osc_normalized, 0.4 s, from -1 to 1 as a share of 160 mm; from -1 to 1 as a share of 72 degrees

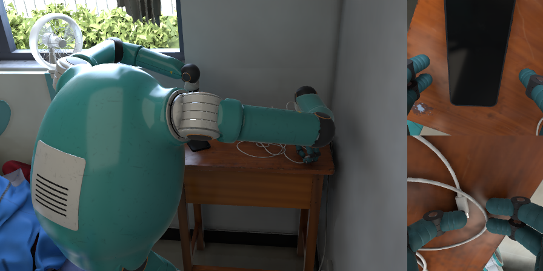R 549 -317 750, -6 -9 -99, -58 -81 11, 18, tips 0 -17 127, 12 18 131, -12 18 131. L 461 100 790, 0 0 -100, 83 -56 0, 97, tips 0 58 146, 12 -57 147, -12 -56 147. Base. Camera -654 -791 1585, 69 53 -50, 58 -81 -5

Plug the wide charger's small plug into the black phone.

[-0.006, 0.122, 0.004, 0.000, -0.001, -0.068, 0.63, 0.000, -0.009, 0.006, 0.000, 0.000, 0.000, 0.000, 0.000, 0.000, 0.000, 0.000, 0.000, 0.000, 0.000, 0.000, -0.55, 0.000, 0.000, 0.000, 0.000, 0.000, 0.000, 0.000, 0.000, 0.000, 0.000, 0.000, 0.000]
